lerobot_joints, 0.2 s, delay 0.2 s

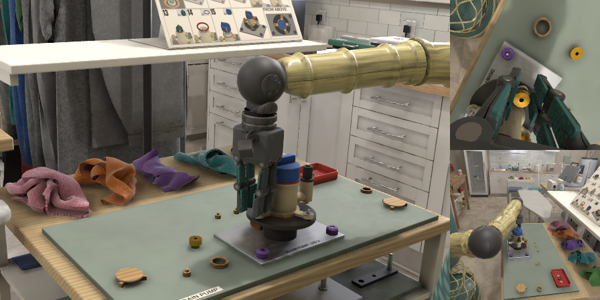R joints 128 46 69 117 -64 -86 -31, 619 -154 107, 0 0 -100, 100 10 0, 22. Torso joints 406. Camera -42 660 533, 64 -71 -30, -73 -68 3
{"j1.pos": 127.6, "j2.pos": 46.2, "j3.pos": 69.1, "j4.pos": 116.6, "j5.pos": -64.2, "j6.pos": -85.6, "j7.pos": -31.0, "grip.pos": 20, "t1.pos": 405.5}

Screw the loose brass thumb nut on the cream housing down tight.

{"j1.pos": 132.5, "j2.pos": 44.1, "j3.pos": 61.9, "j4.pos": 114.6, "j5.pos": -61.7, "j6.pos": -82.2, "j7.pos": 16.6, "grip.pos": 15, "t1.pos": 405.1}
